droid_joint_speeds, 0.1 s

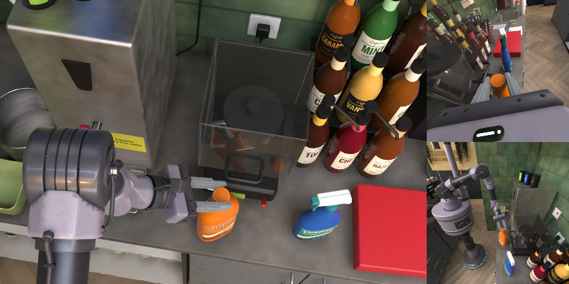R joints -52 62 110 98 -62 7, 476 232 259, 75 -32 -58, -40 -92 0, 38. Torso joints 484. Camera 207 -32 1303, 29 33 -90, 81 -59 4

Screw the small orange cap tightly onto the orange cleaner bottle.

[-0.25, -0.04, 0.19, -0.48, 0.03, 0.19, 0.74, 0.000]
